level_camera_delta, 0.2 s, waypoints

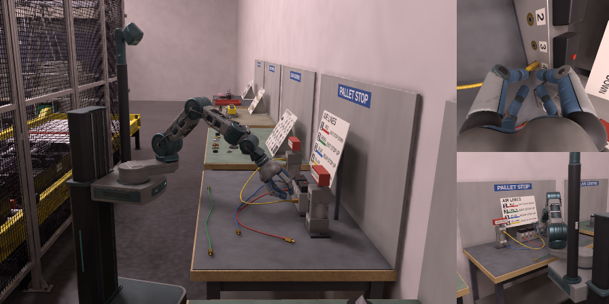R 257 578 1624, 63 77 -12, 40 -45 -80, 29, tips 0 -25 158, 23 0 158, 0 23 158, -24 0 158. Base. Camera 670, 0 24 97, 100 -1 0

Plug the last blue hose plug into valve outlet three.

R470490486498518499499t500500500i500500500m500500500r501500500 B500500500
